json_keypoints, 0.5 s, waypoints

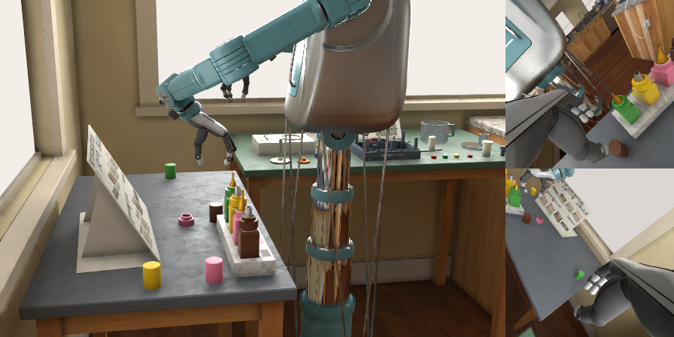R 299 -449 278, 0 0 -100, 87 50 0, 35, tips 16 22 124, 21 72 126, 4 72 125. L 344 116 183, 0 0 -100, 99 12 0, 55, tips 15 -12 125, 21 -82 125, 4 -82 126. Base. Camera 233 1664 588, 0 -96 -26, -100 -1 1
{"right": {"points": [298.7, -449.3, 397.7, 275.1, -462.5, 277.6, 322.8, -435.2, 277.9], "thumb": [15.6, 21.9, 124.5], "index": [21.2, 71.7, 125.7], "middle": [4.4, 72.2, 125.5]}, "left": {"points": [344.5, 115.5, 302.6, 381.4, 120.3, 182.5, 306.6, 111.2, 182.8], "thumb": [15.3, -11.6, 124.6], "index": [21.1, -82.2, 125.4], "middle": [3.9, -81.8, 125.7]}, "base": [0.0, 0.0, 0.000]}

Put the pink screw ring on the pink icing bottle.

{"right": {"points": [298.4, -449.2, 397.8, 274.9, -462.4, 277.6, 322.9, -435.1, 277.9], "thumb": [15.8, 21.1, 124.4]}, "left": {"points": [390.9, 113.9, 257.5, 417.5, 141.1, 137.6, 364.2, 87.5, 137.5], "thumb": [15.2, -11.1, 124.6], "index": [20.9, -82.8, 125.8], "middle": [3.9, -81.8, 125.6]}, "base": [0.0, 0.3, 0.000]}
